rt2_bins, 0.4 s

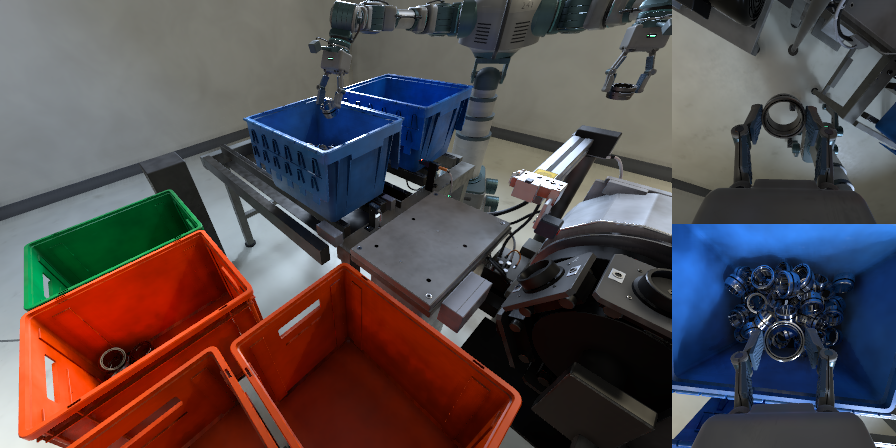R 715 -454 964, 40 -12 -91, -29 -96 0, 53. L 502 299 979, 21 0 -98, 0 -100 0, 53. Base. Camera 1518 -85 1212, -70 -33 -63, -38 92 -6

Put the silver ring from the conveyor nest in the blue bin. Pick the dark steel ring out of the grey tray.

0 142 119 86 128 128 128 138 128 128 128 128 128 128 139 128 128 128
